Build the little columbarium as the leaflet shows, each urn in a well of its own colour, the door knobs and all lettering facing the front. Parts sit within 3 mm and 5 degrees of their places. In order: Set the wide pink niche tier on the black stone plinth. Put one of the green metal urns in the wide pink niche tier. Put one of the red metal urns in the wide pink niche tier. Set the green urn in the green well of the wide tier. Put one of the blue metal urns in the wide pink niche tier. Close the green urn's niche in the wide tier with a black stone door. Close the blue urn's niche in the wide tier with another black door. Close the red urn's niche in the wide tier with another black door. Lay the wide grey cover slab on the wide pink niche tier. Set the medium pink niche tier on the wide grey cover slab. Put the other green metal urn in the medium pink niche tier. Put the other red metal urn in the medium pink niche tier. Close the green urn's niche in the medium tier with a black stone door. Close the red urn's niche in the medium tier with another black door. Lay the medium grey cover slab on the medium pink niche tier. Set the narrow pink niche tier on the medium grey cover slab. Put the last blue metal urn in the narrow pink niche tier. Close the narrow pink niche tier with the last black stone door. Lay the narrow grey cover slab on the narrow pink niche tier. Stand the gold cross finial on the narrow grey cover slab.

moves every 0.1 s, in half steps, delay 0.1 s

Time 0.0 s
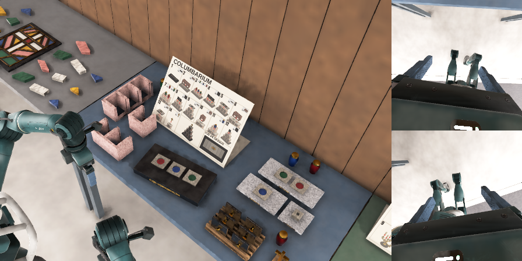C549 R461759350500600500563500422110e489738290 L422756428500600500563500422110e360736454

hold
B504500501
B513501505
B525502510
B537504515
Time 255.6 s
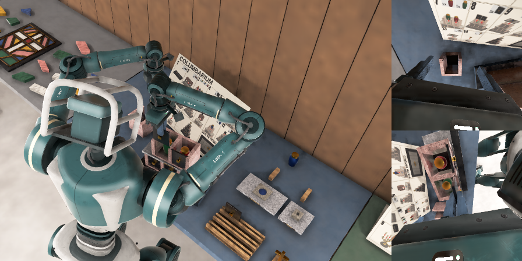C549 R481758471500600500450500414005e548712440 L470781544500600501557500418104e398735524

R502502498
R500504500
hold
R500502500
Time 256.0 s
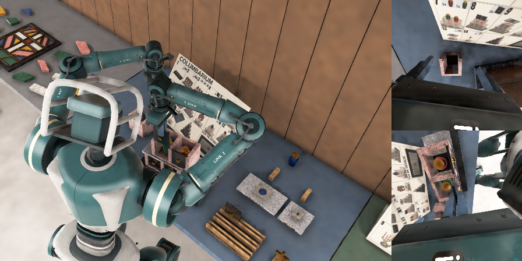C549 R481758470500600500450500414005e549712439 L470781544500600501557500418104e398735524

R500502500
R500504500
hold
R500502502
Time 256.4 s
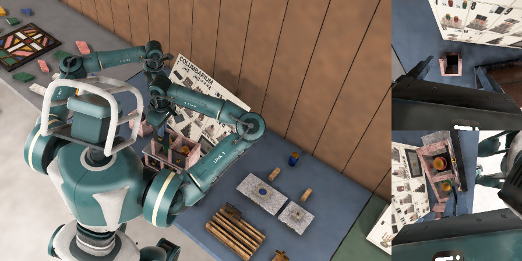C549 R481759470500600500450500414005e549713440 L470781544500600501557500418104e398735524

R500504502
R500506500
R500506498
R500506500
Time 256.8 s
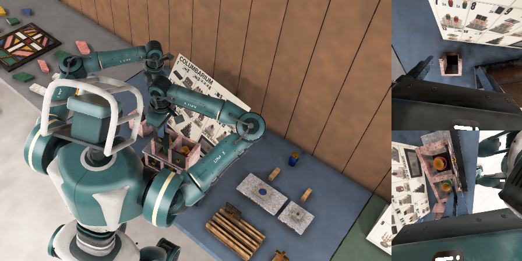C549 R481760470500600500450500414005e549713440 L470781544500600501557500418104e398735524

R498510500
R498512498
R500510498
R500510498
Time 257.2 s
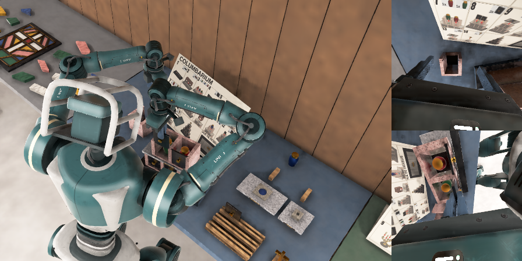C549 R481762470500600501449501414005e549714440 L470781544500600501557500418104e398735524

R500512500
R498512500
R498512500
R500512498
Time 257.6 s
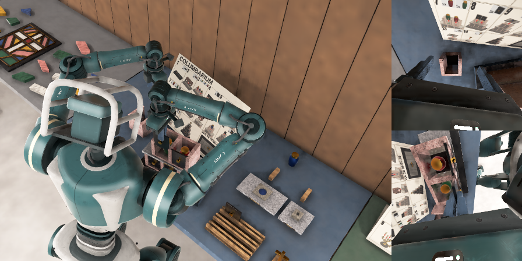C549 R481765470500600500449500414005e549715441 L470781544500600501557500418104e398735524

R500510498
R498510498
R498512500
R498512498
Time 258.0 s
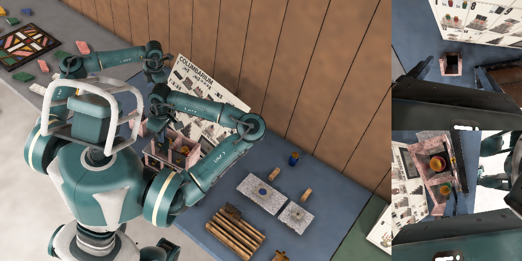C549 R481767470501600501449501414005e550716441 L470781544500600501557500418104e398735524

R498512498
R498512498
R500510498
R500510500
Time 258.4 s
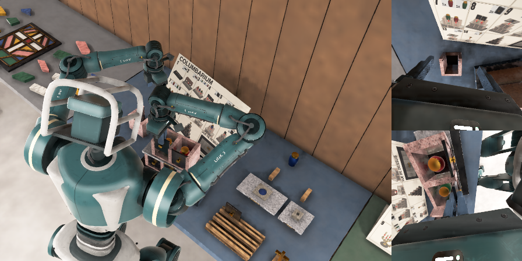C549 R481770470501600500450501414005e550717442 L470781544500600501557500418104e398735524

R500510500
R500510500
R500510500
R500510500
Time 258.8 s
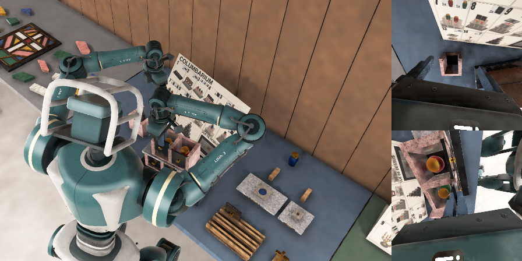C549 R481772470500600500450500414005e550718442 L470781544500600501557500418104e398735524

R500510500
R500510500
R500512498
R500512498
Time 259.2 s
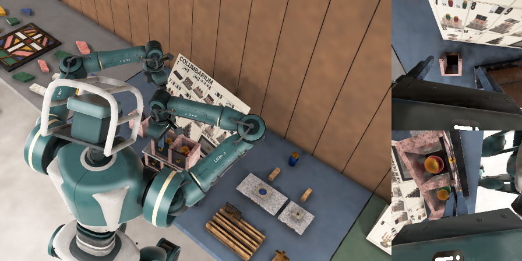C549 R481775470500600500450500414005e551719443 L470781544500600501557500418104e398735524

R500512500
R500510500
R500510500
R500510500
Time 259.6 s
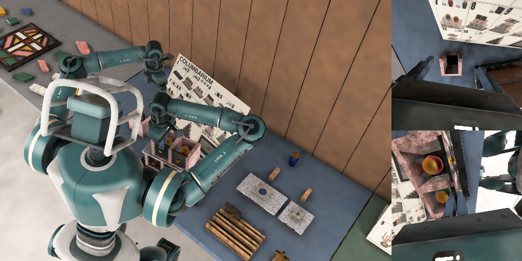C549 R481777470500600500450500414005e551721443 L470781544500600501557500418104e398735524

R500510500e498498500
R500512500
R500512500
R500500500
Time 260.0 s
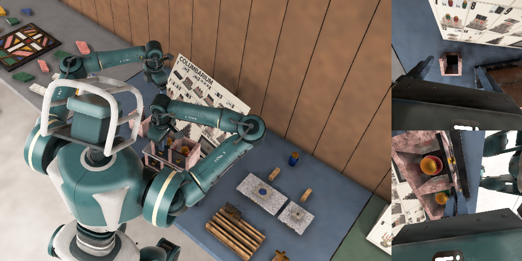C549 R481779470500600500449500414005e551721443 L470781544500600501557500418104e398735524

hold
hold
hold
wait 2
R500500500500500500515
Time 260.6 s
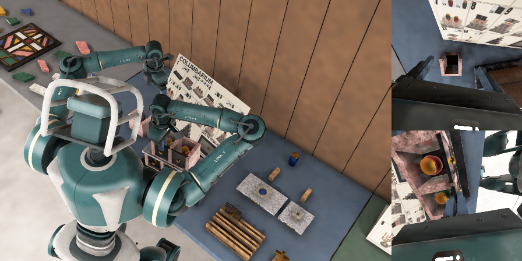C549 R481779470500600500450500414005e551721444 L470781544500600501557500418104e398735524

R500500500500500500511
hold
hold
R500496500
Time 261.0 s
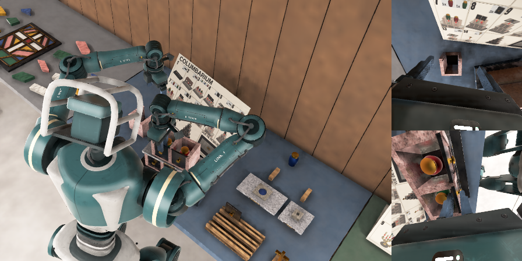C549 R481779470500600500450500414016e551721444 L470781544500600501557500418104e398735524

R500486500
R500470498
R502450498
R514442499500500500505
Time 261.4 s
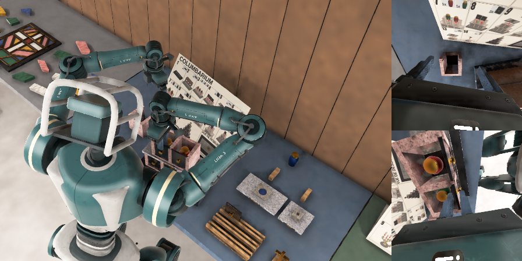C549 R481774470500600500450500414016e551719443 L470781544500600501557500418104e398735524

R536450496500502500500
R556468493500502500508
R569488488500502500500
R573504486500504500507
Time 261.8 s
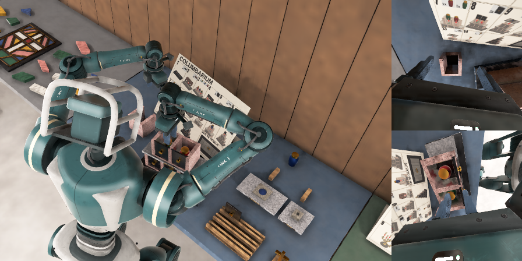C549 R490765469500600500449500414028e555718435 L470781544500600501557500418104e398735524

R575508486
R573508486498504500507e531524438
R573508486498504498500
R575508486500504498507
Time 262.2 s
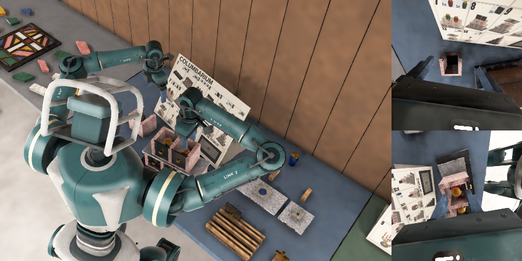C549 R506766466499600500446500416043e563724422 L470781544500600501557500418104e398735524

R577510484500504500500
R577510486500504500507
R575508486500504498500
R573512484500504498507
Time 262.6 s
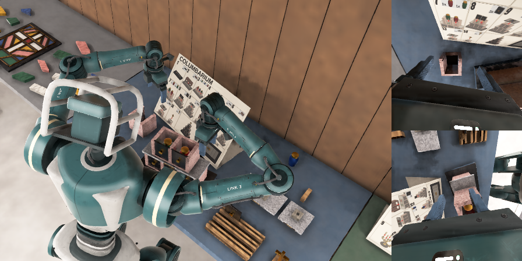C549 R523768463500600500444500417057e568732408 L470781544500600501557500418104e398735524

R571520484500504500500
R567528484500504500507
R563536485
R563542485500504498507
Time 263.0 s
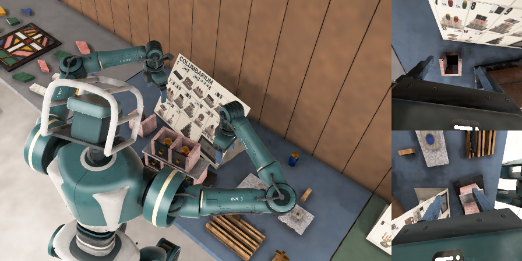C549 R538774459499600500441500419071e570739395 L470781544500600501557500418104e398735524

R561546485
R559548485500504500507
R559546483500504500500
R559546483500504498507
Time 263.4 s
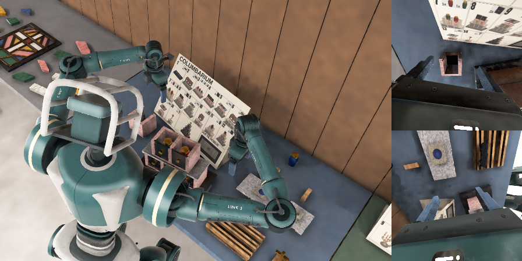C549 R552784456499600500439500421085e569745386 L470781544500600501557500418104e398735524

R559544483500504498500
R559544483500504500506
R559546485
R559548485500502500506
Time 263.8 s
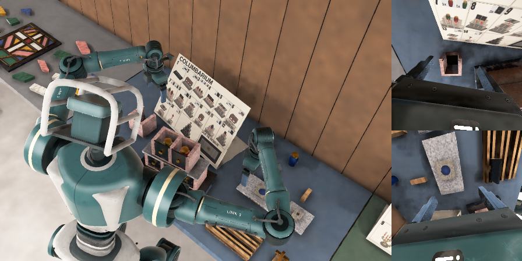C549 R565794452500600500437500422099e568748378 L470781544500600501557500418104e398735524

R555550487500504498500
R543554488
R522562493500502500500
R510558499
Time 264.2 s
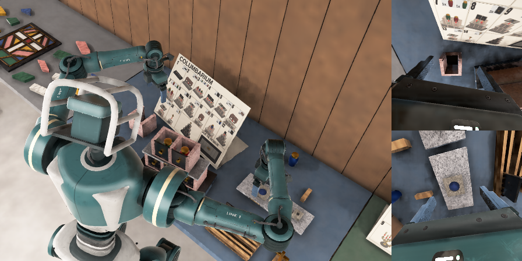C549 R575806449500600500436500424105e566750375 L470781544500600501557500418104e398735524

R504540500
R502522500500500498504
hold
hold
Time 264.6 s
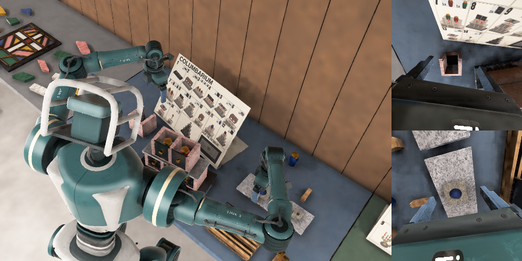C549 R576814449500600500435500424109e567751375 L470781544500600501557500418104e398735524

R500500500500500500497
hold
R500500500
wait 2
R500504500
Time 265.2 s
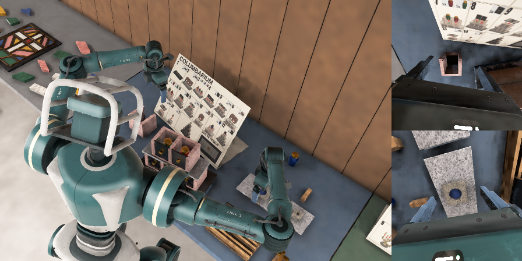C549 R576814449500600500435500424106e567751375 L470781544500600501557500418104e398735524

R500510500
R500518500
R500526502502500502500
R500530500
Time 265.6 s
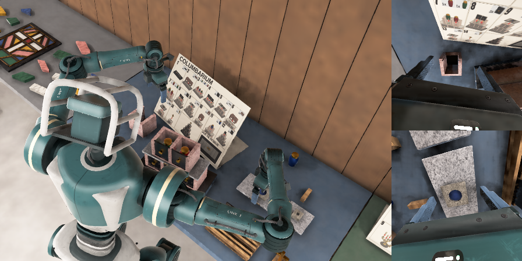C549 R576816449500600500435500424106e567751376 L470781544500600501557500418104e398735524

R502528498
R502522498
R500514500
hold
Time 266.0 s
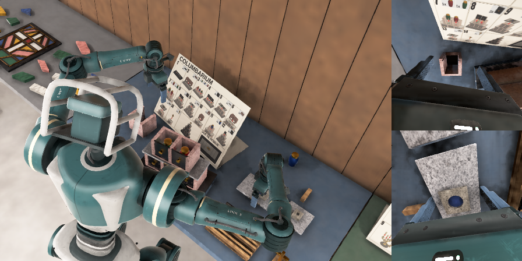C549 R576822449499600500435500424106e567751376 L470781544500600501557500418104e398735524

R500502500
R500500500500500500460
R500500500500500500460
R500500500500500500460
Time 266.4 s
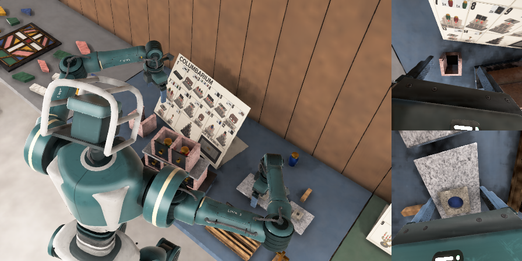C549 R576822449499600500435500424098e567751376 L470781544500600501557500418104e398735524

R500500500500500500460
R500500500500500500490
R500500500500500500490
R500500500500500500490
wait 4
R500490500 L496502498500498500500
R500478500 L492506496
R500454502 L484510493500494500500
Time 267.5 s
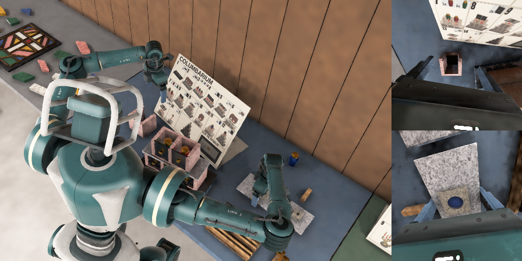C549 R576822449499600500435500424094e567751376 L470781544500600501557500418104e397735524

R500436502 L479512489500492500500
R494424502 L475514487500490500500
R486424501 L475516485498490500500
R478428501 L473516484498490500500
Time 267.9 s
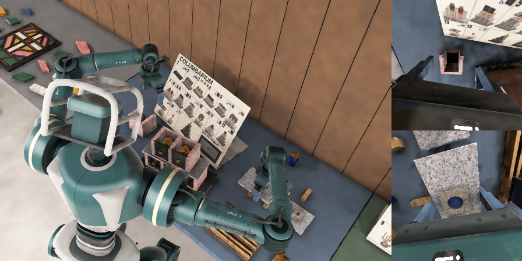C549 R576810449499600500435500424094e566750375 L466783542500600501562501421104e392736525

R472430502500498500500 L473516484500490500500
R466434504 L473516484500490500500
R462440504500498500500 L475516487500490500500
R460438504500496500500 L475518489500490500500
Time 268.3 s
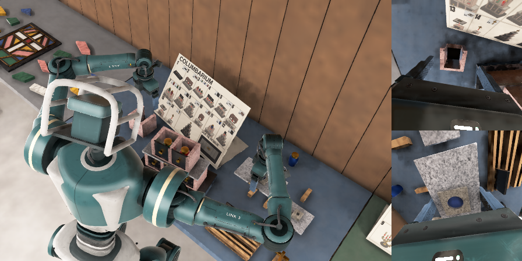C549 R570795450499600500436500423094e566749375 L460787538500600500568500426104e386738525

R458438504 L477520489498490500500
R460438504500496500500 L481524489498492500500
R462438504 L483526489500492500500
R460440506500498500500 L486528493500494502500
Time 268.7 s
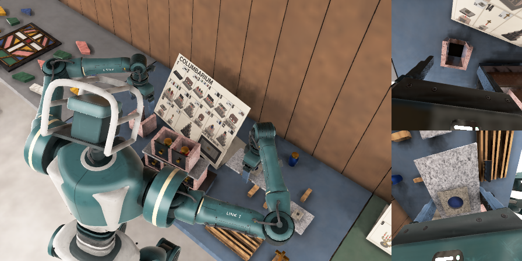C549 R561782450500600501438500422094e567748378 L455791536500600500573500432104e380740525

R456444508500496500500 L492530498
R449452511e506478536 L496532498
R441460517498496500500 L498530498
R435472522500496500500 L500522498
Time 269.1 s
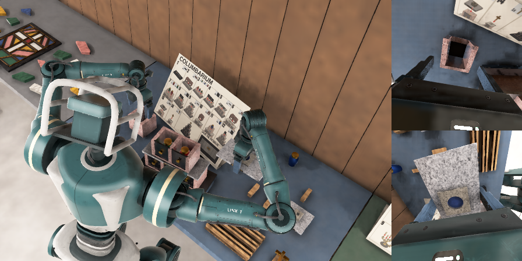C549 R551771452500600500440500420094e569744385 L453798535499600500575500434104e379743525

R433486524500496500500 L500514500
R433494524500496500500e501478548
R433496522500496500500
R431496524500496502500
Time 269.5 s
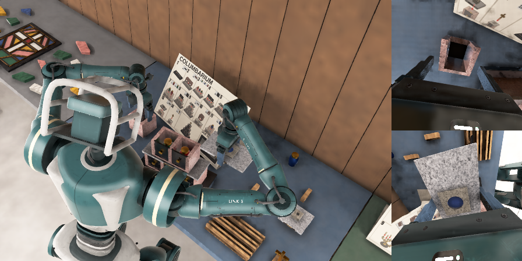C549 R537767457501600500442500418094e570740396 L453802535499600500575500434104e379745525

R430496526502496502500
R432498526502496500500
R433498524500496500500 L500502498
R433496524500496502500
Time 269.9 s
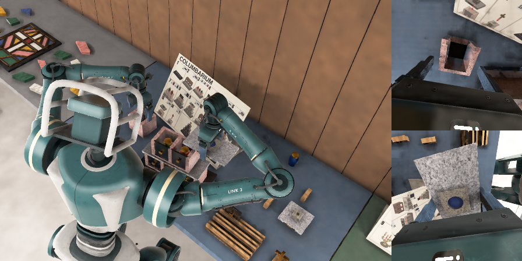C549 R522767463500600500444501417094e569735409 L453801535499600500575500434104e379745525

R433496524500496502500 L500500500
R433496524500496500500e479474563
R431496524500496500500
R435494524502496500500
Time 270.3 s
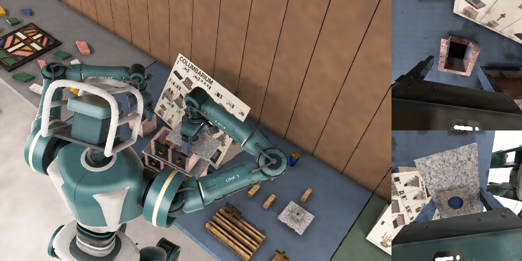C549 R507767468500600500447500415094e565730424 L453801534499600500575500434104e379745525

R441494523502496502500
R457494516
R473496509
R488500505500498500500
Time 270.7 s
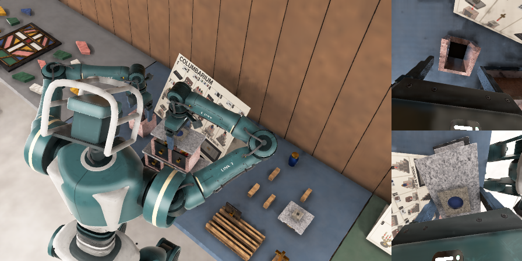C549 R495767473500600500449500414094e558727435 L453802535499600500575500434104e379745525

R496504502
R498510500
R500514498
R500518498
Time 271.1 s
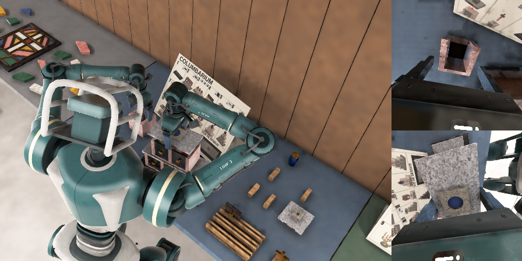C549 R493768473500600500450500414094e557727437 L453801534499600500575500434104e379745525

R500518500
R500512500
R502506500
hold
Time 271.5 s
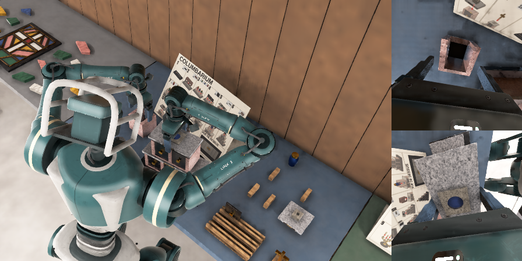C549 R493773473500600500450500414094e558729437 L453801535499600500575500434104e379745525

hold
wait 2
R500500502
R500502502
hold
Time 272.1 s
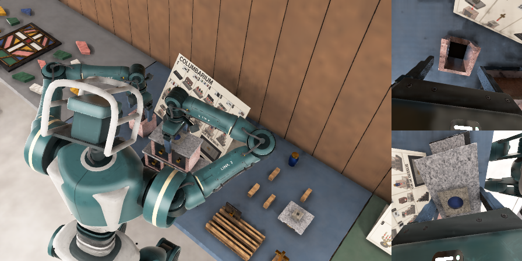C549 R493773473500600500450500414094e558729437 L453801534499600500575500434104e379745525

R498500500e502496496
R498500500
R500500500
R500500500
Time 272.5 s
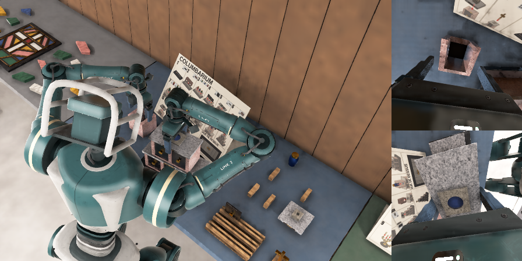C549 R493774473500600500450500414094e558729437 L453802534499600500575500434104e379745525

R500500500
R500500500
R500502500
hold
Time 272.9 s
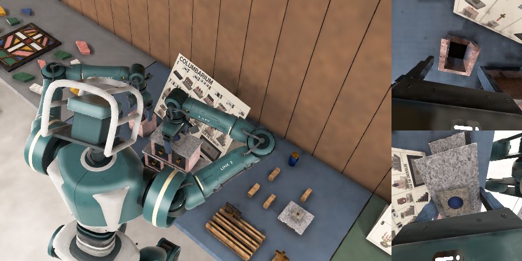C549 R493775473500600500450500414094e558730437 L453801535499600500575500434104e379745525

R500500502
hold
R498500500
hold
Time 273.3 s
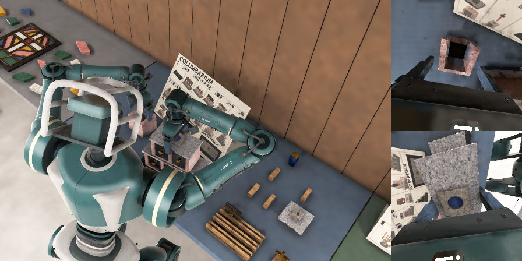C549 R493776474500600500450500413094e558730437 L453801534499600500575500434104e379745525

R498502500500500500500
R500502500
R500496500
hold
hold
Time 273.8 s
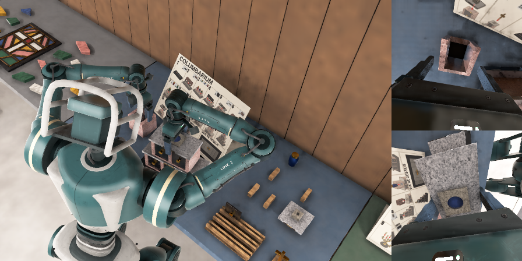C549 R493776474499600500450500414094e559730437 L453802535499600500575500434104e379745525

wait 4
R498496498
hold
hold
R500498498
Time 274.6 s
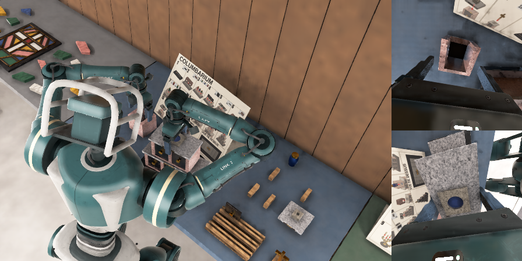C549 R493776473500600500450500413094e558730437 L453801535499600500575500434104e379745525

R500500500
hold
R498500500
R498500500
hold
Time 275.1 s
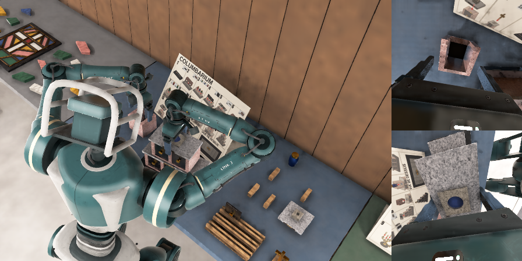C549 R493776473500600500450500414094e559730437 L453801534499600500575500434104e379745525

R500500500
hold
R500500500
hold
R500502500
hold
R500496500
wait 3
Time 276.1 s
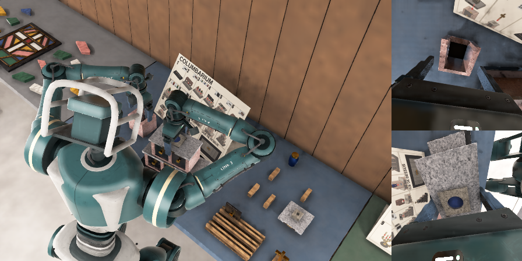C549 R493777473499600500450500413094e559731437 L453801534499600500575500434104e379745525

hold
hold
R500500500500500500514
R500500500500500500510
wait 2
